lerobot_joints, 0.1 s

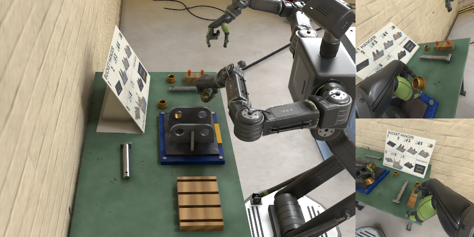R joints 100 103 -85 115 111 -62 21, 376 -381 1035, 0 49 -87, 100 1 0, 36, tips 15 11 125, 15 82 125, 7 44 74, -10 40 66, -21 39 60. L joints 88 19 -89 110 52 -60 65, 443 -105 952, 5 -20 -98, -77 61 -16, 17, tips 15 -24 124, 15 -67 125, 7 -45 63, -10 -43 56, -22 -42 51. Torso joints 373. Base. Camera 646 1501 2072, -4 -79 -61, -100 3 3
{"right_j1.pos": 100.5, "right_j2.pos": 102.5, "right_j3.pos": -85.1, "right_j4.pos": 115.3, "right_j5.pos": 110.6, "right_j6.pos": -61.5, "right_j7.pos": 20.7, "right_grip.pos": 38, "right_thumb_x.pos": 15.1, "right_thumb_y.pos": 11.5, "right_thumb_z.pos": 124.6, "right_index_x.pos": 14.9, "right_index_y.pos": 82.2, "right_index_z.pos": 125.2, "right_middle_x.pos": 6.6, "right_middle_y.pos": 43.8, "right_middle_z.pos": 74.4, "right_ring_x.pos": -9.7, "right_ring_y.pos": 39.9, "right_ring_z.pos": 65.9, "right_little_x.pos": -21.3, "right_little_y.pos": 39.4, "right_little_z.pos": 59.6, "left_j1.pos": 88.0, "left_j2.pos": 19.2, "left_j3.pos": -89.0, "left_j4.pos": 110.3, "left_j5.pos": 51.5, "left_j6.pos": -59.7, "left_j7.pos": 64.6, "left_grip.pos": 18, "left_thumb_x.pos": 15.2, "left_thumb_y.pos": -24.1, "left_thumb_z.pos": 124.2, "left_index_x.pos": 15.2, "left_index_y.pos": -67.1, "left_index_z.pos": 124.8, "left_middle_x.pos": 6.9, "left_middle_y.pos": -45.0, "left_middle_z.pos": 62.8, "left_ring_x.pos": -9.9, "left_ring_y.pos": -43.2, "left_ring_z.pos": 55.8, "left_little_x.pos": -21.9, "left_little_y.pos": -41.6, "left_little_z.pos": 50.7, "t1.pos": 372.7, "forward.pos": 0.0, "left.pos": 0.0, "turn_left.pos": 0.0}

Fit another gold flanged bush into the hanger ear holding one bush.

{"right_j1.pos": 98.4, "right_j2.pos": 98.9, "right_j3.pos": -85.5, "right_j4.pos": 119.4, "right_j5.pos": 109.0, "right_j6.pos": -55.7, "right_j7.pos": 29.1, "right_grip.pos": 38, "right_thumb_x.pos": 15.2, "right_thumb_y.pos": 11.2, "right_thumb_z.pos": 124.6, "right_index_x.pos": 15.0, "right_index_y.pos": 82.3, "right_index_z.pos": 125.2, "right_middle_x.pos": 6.7, "right_middle_y.pos": 43.8, "right_middle_z.pos": 74.5, "right_ring_x.pos": -9.8, "right_ring_y.pos": 40.7, "right_ring_z.pos": 65.1, "right_little_x.pos": -21.1, "right_little_y.pos": 39.4, "right_little_z.pos": 59.7, "left_j1.pos": 85.9, "left_j2.pos": 24.0, "left_j3.pos": -85.9, "left_j4.pos": 112.7, "left_j5.pos": 52.0, "left_j6.pos": -58.2, "left_j7.pos": 68.8, "left_grip.pos": 2, "left_thumb_x.pos": 17.2, "left_thumb_y.pos": -43.3, "left_thumb_z.pos": 119.1, "left_index_x.pos": 17.9, "left_index_y.pos": -48.8, "left_index_z.pos": 119.1, "left_middle_x.pos": 6.9, "left_middle_y.pos": -45.1, "left_middle_z.pos": 62.8, "left_ring_x.pos": -10.1, "left_ring_y.pos": -43.5, "left_ring_z.pos": 55.6, "left_little_x.pos": -21.5, "left_little_y.pos": -41.6, "left_little_z.pos": 50.7, "t1.pos": 372.7, "forward.pos": 0.0, "left.pos": 0.0, "turn_left.pos": 0.0}
